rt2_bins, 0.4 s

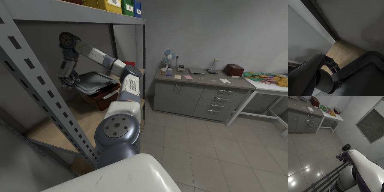R 450 39 371, 0 0 -100, 100 0 0, 96, tips 15 -12 123, 21 106 124, 4 106 125, -13 107 122, -28 104 102. L -129 681 190, 15 16 -98, 82 54 21, 23, tips 15 -28 124, 23 -66 125, 6 -66 125, -10 -41 57, -22 -41 52. Base. Camera 81 83 464, 28 76 -59, 94 -34 0

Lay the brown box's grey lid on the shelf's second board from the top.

0 128 128 128 128 128 128 0 128 128 128 128 128 128 128 128 128 128 128 128 128 128 128 83 81 128 128 128 128 233 128 128 128 128 128 128 128 128 128 128 127 127 128 128 128 128 128 128
